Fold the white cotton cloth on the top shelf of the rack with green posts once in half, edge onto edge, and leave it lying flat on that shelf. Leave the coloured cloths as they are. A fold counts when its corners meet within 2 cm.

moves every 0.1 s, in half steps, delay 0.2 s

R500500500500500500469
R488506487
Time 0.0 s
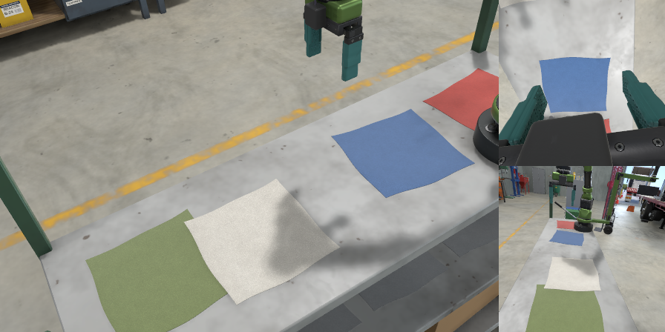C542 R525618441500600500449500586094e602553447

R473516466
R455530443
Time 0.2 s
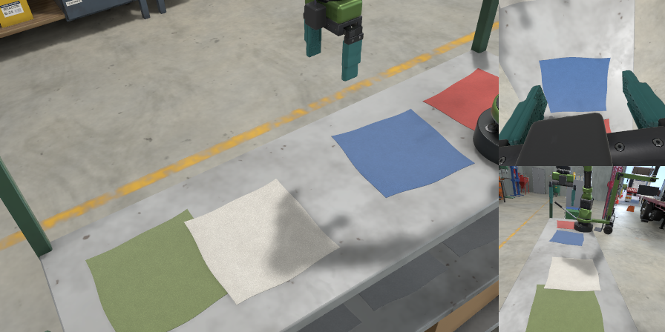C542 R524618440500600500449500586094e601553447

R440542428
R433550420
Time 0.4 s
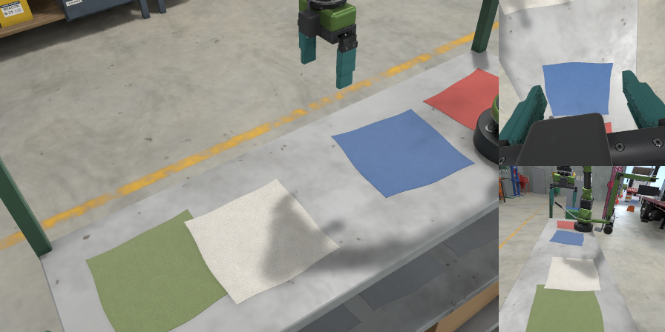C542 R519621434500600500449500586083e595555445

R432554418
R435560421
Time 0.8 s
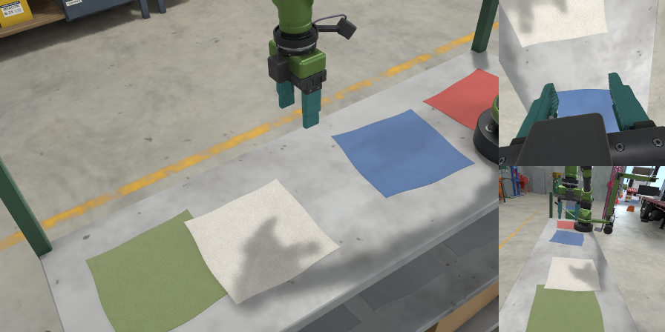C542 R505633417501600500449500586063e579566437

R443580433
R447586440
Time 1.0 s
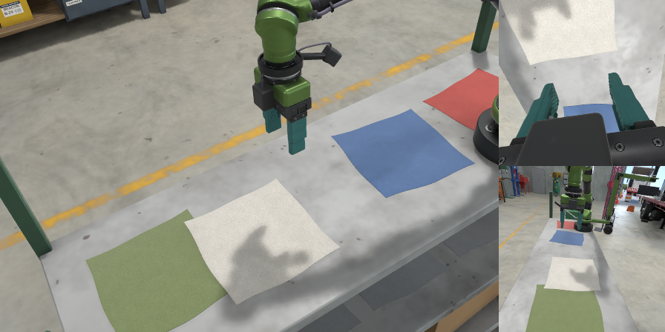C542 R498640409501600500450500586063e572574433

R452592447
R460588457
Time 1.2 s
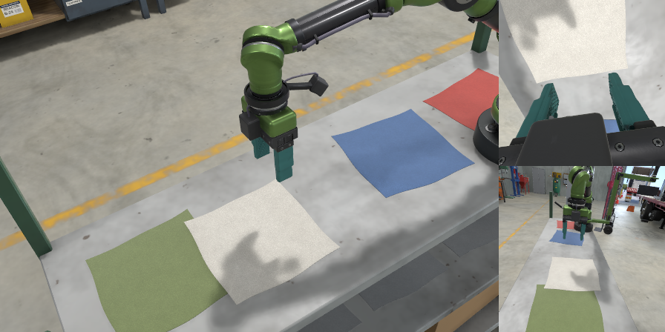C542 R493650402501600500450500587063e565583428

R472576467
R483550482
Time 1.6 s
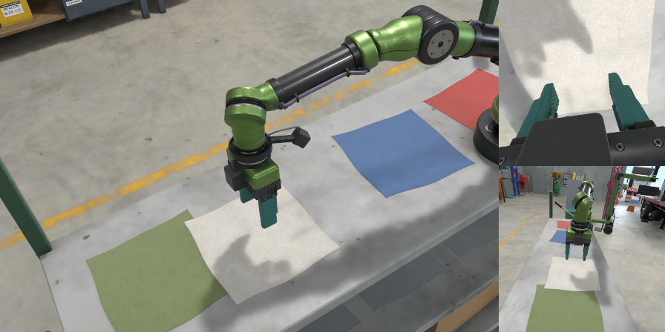C542 R487665395501600500450500587063e559599423

R500500500
hold
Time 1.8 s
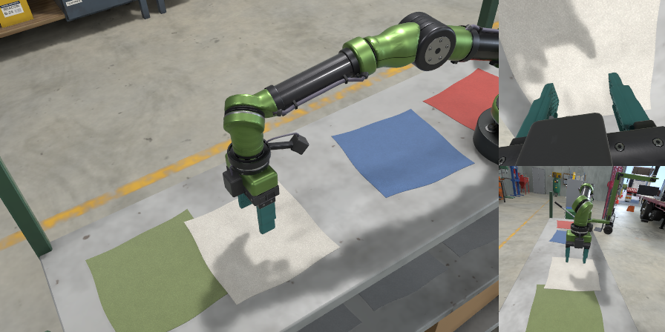C542 R487666395500600500450500587063e558599423

hold
R498520502
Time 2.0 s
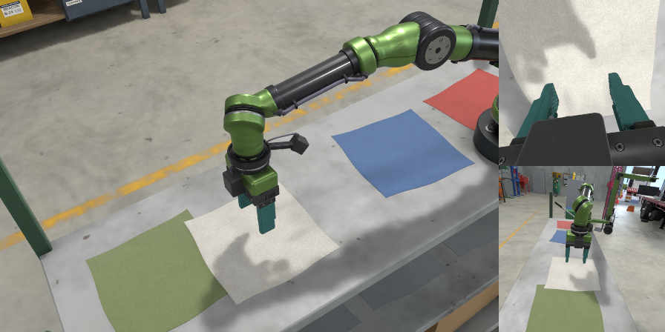C542 R487666395500600500450500587063e558599423

R496550501
R498562502
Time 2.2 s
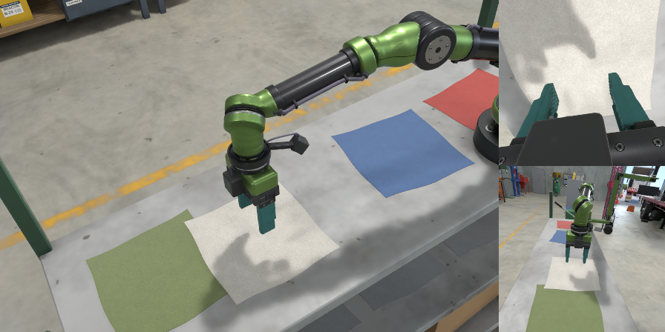C542 R486667395500600500450500587063e558599423

R500554502
R500540502
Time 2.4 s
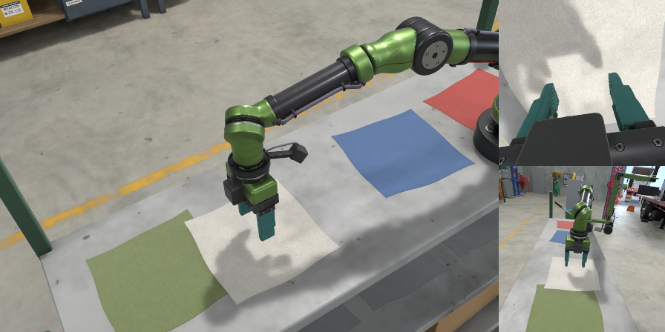C542 R486674395500600500450500587063e557602423

R500528500500500500492
R500516498
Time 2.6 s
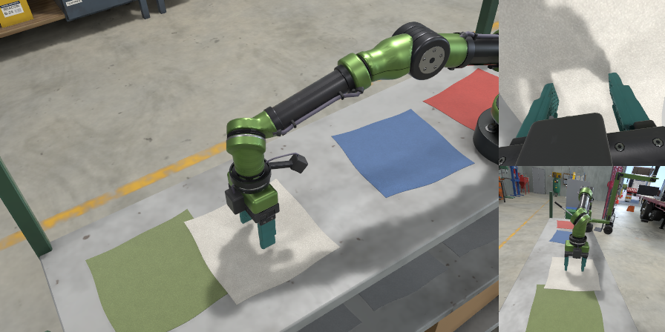C542 R486679395500600500450500587063e557604423

R501506494500500500484
R504504493
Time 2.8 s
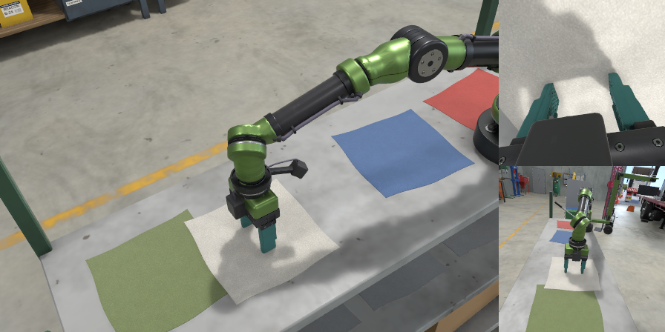C542 R486680395500600500450500587063e556605423

R503504495500500500490
R505502495500500500490
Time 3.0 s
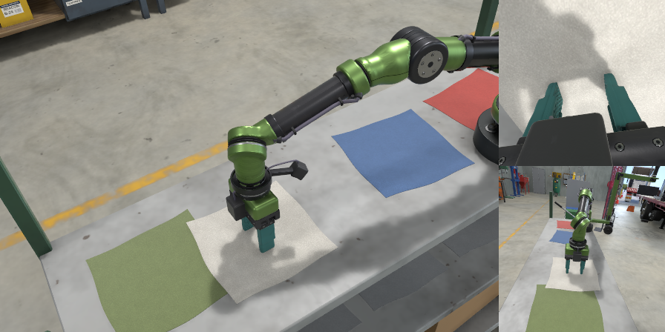C542 R486680394500600500450500587047e557605423

R506504493500500500490
R506504493500500500492
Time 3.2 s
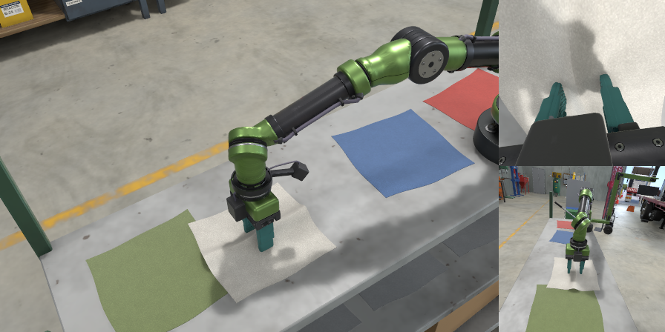C542 R487680394500600500450500587037e557604422

R506502491500500500490
R506504491
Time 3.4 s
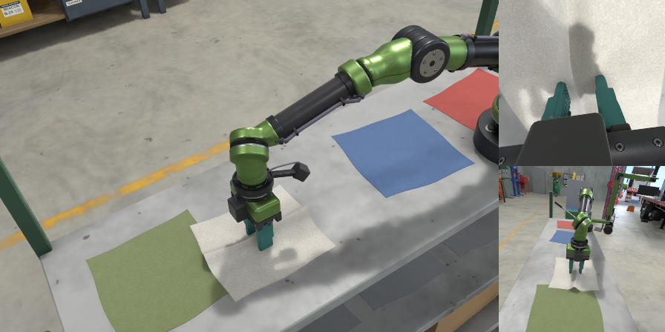C542 R487680393500600500450500587029e557604422

R504504493500500500493
R506504493
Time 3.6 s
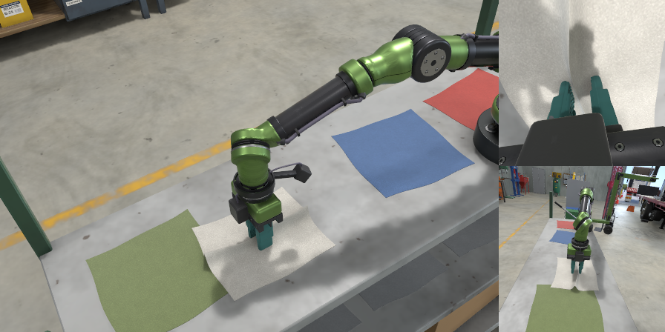C542 R487680393500600500450500587023e557604422

R506504493500500500492
R506504493
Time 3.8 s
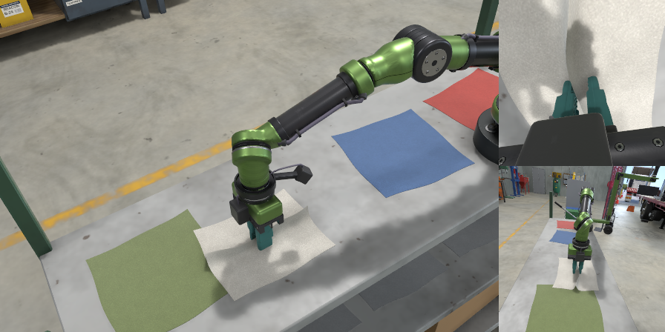C542 R488680392500600500450500587016e557603422

R503504495500498498493
R506504493
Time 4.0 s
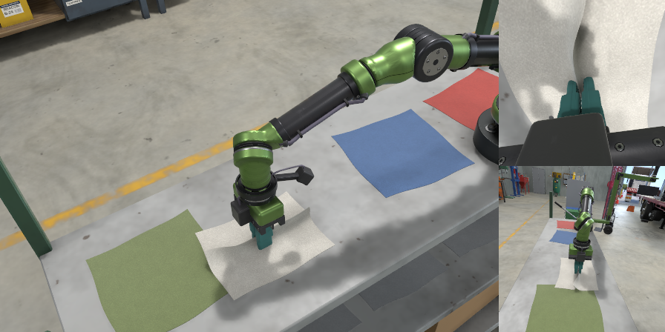C542 R488680391499600500451500587007e558603421

R506504493500500500500
hold
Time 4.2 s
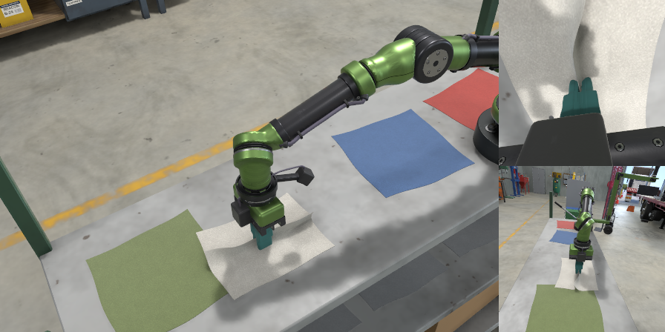C542 R488680391500600500450500587002e558604421

R503504497
hold
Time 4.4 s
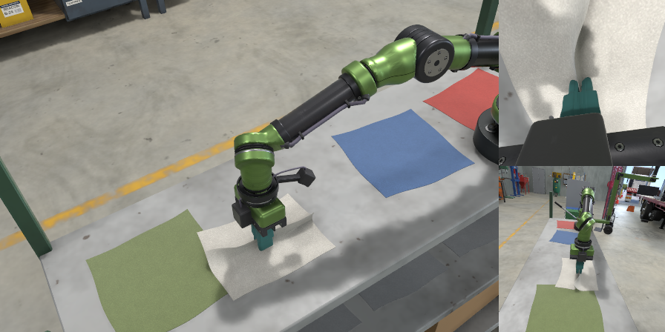C542 R489680390500600500450500587002e558603421

hold
R504502501
R521502509
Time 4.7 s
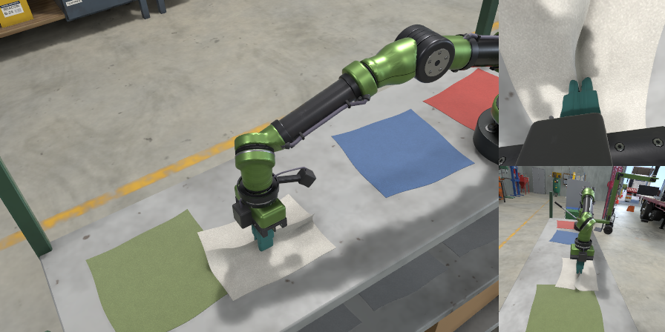C542 R489680390500600500450500587002e558603421

R541500519
R550498525
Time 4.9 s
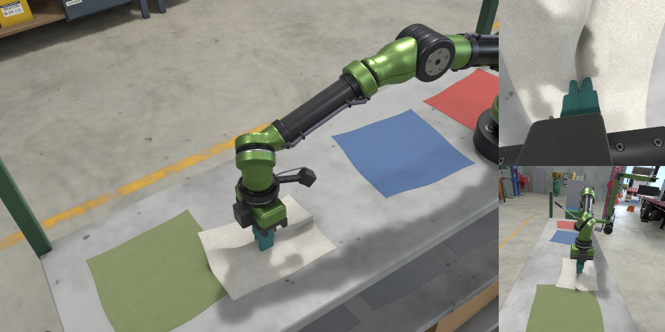C542 R491680391500600500450500587002e559600421

R550498525
R550496523
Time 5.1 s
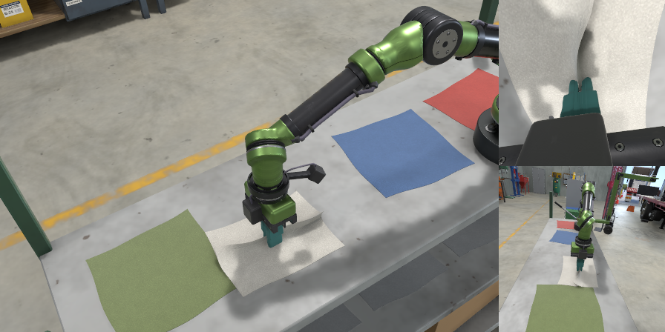C542 R495680393500600500450500587002e560596422

R550496523
R548496525
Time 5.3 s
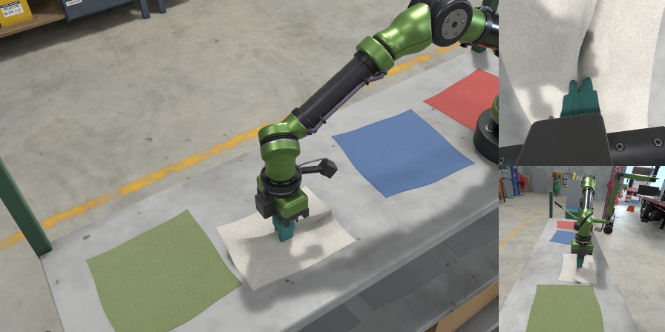C542 R501680396500600500450500587002e564587425

R544496524
R530496515
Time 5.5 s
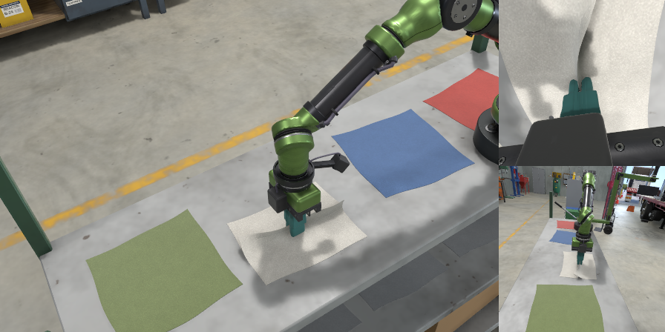C542 R505680398500600500450500587002e566584426

hold
hold
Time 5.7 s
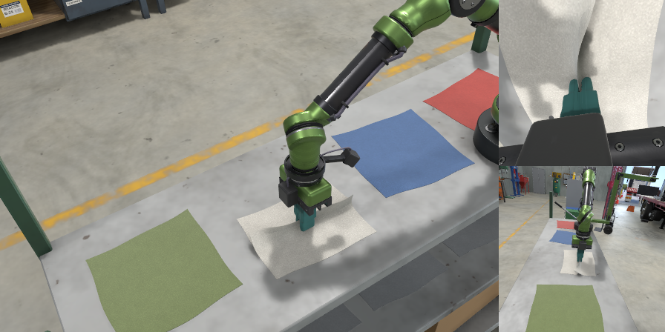C542 R510679400500600500450500587002e568580427

hold
hold
R498466500
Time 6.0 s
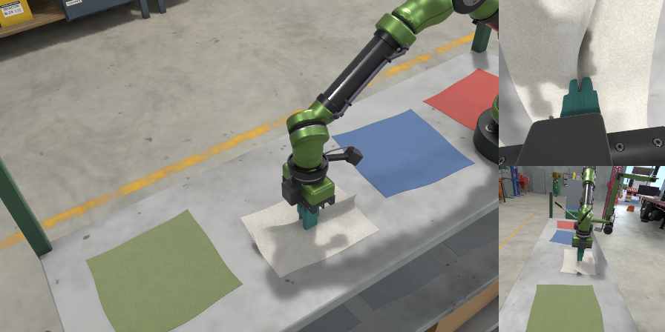C542 R510679400500600500450500587002e569579428

R498430502
R493410513
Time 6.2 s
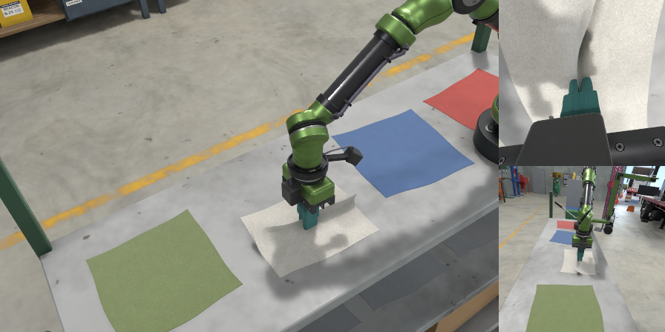C542 R510679400500600500450500587002e570577428

R484414529498500498500
R471442551491500494500
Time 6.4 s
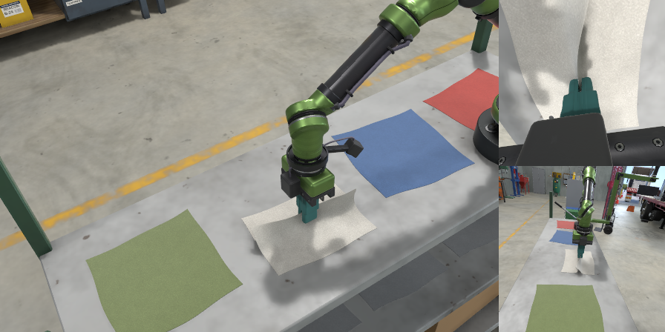C542 R510669401500600500450500587002e573574429

R460476571482500488500
R454508582478500487500
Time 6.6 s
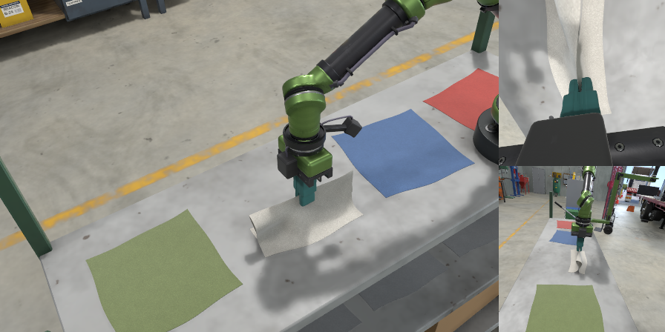C542 R508660404501600498450502587002e573572433

R451526586478500487500
R451542586478500487500
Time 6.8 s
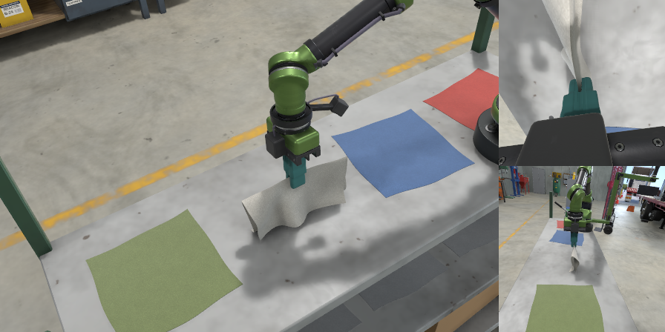C542 R503659413506599491450510586002e568576440

R452552582476500487500
R458556571476500487500
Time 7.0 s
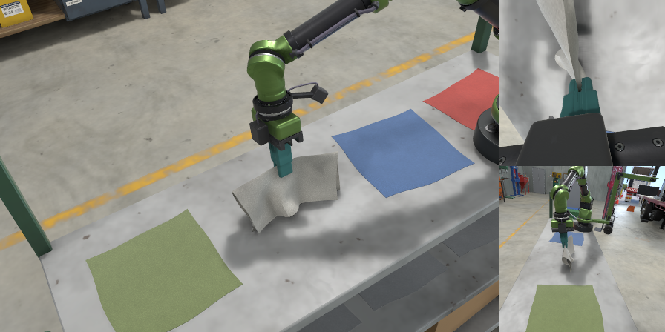C542 R499662420509598485451517585002e566579443

R465556560476500489500
R477546542478500489500
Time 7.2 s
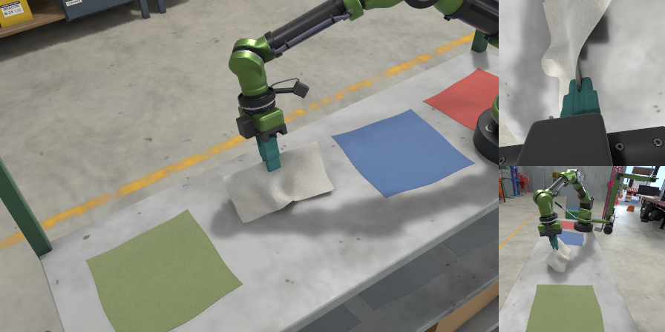C542 R493669431516595474452530583002e556593452

R486532526484500490500
R492516510491500496500
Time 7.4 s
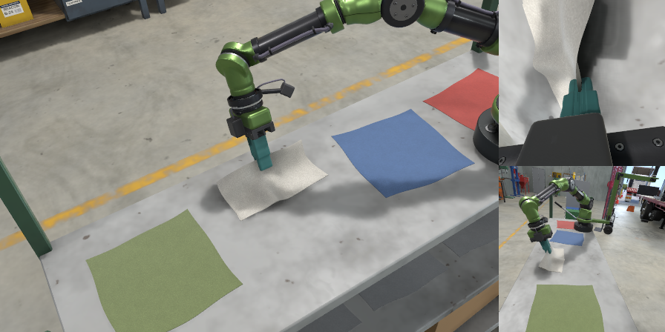C542 R490673435519593468454537580002e554599455

R497506503
hold
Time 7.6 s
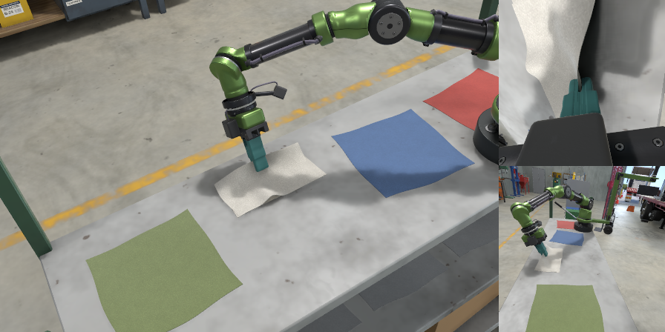C542 R488677439523589461455545577002e551610458

hold
R500500500500500500516
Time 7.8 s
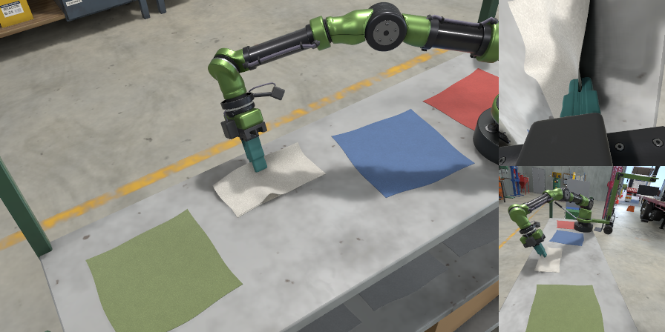C542 R488678439522589460455545577002e551609458

hold
hold
hold
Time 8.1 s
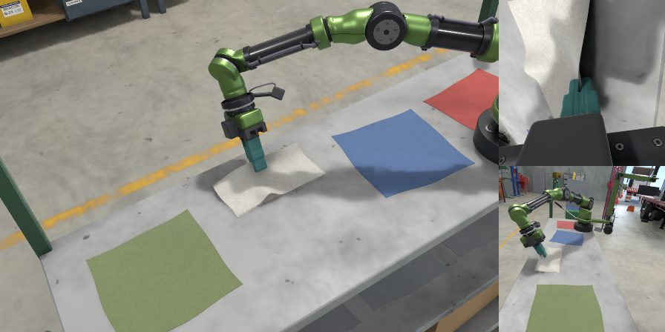C542 R488678439522589461455545577002e551609458

hold
hold
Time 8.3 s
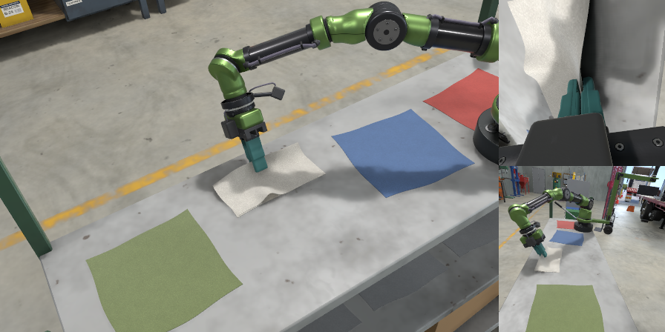C542 R488678439522589461455545577013e551609458

R500498500502500500512
R494496507513500507500
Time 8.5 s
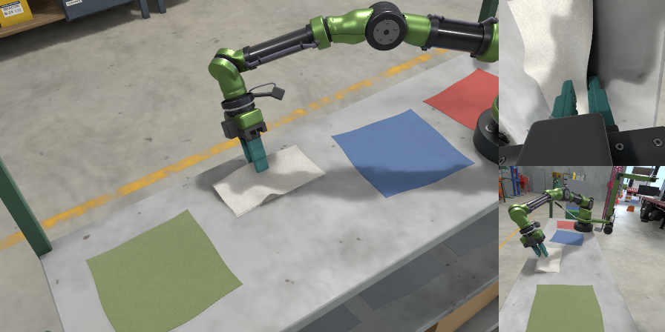C542 R488678439522589460455545577018e551609458

R490496516524500513508
R490500520529500516500
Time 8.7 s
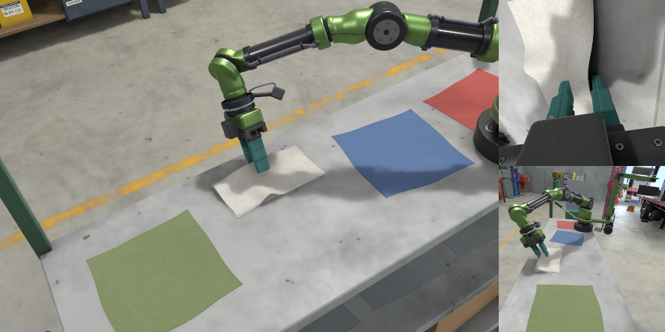C542 R488677439522590462455544578030e551607457

R490504520531500517500
R488506518533500519500
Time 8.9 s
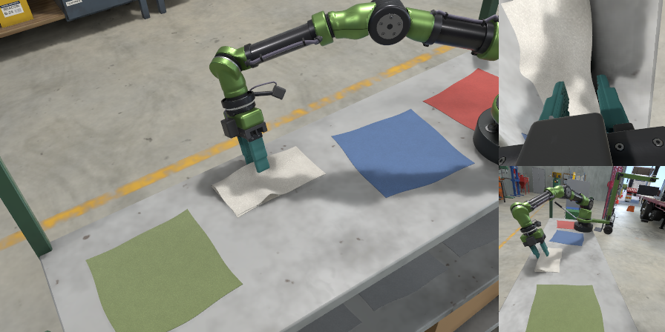C542 R487677441518593469453536581038e552604456

R490508516531500519500
R493508513526500514500
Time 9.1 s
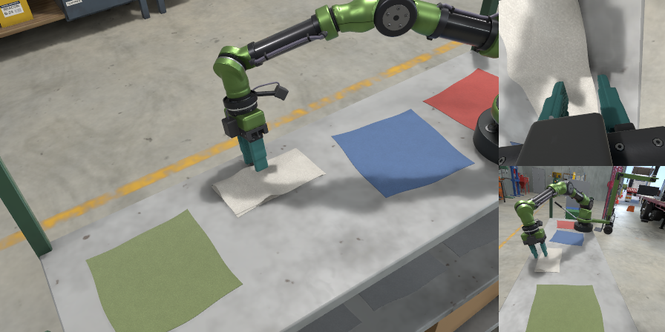C542 R486678443512597480451524584038e554599454

R494508509520500510500
R497506505
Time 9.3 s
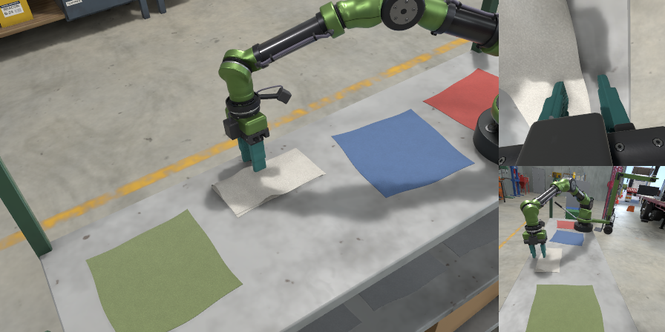C542 R485679445504600493450508586038e556594450

R500498502
R500478502
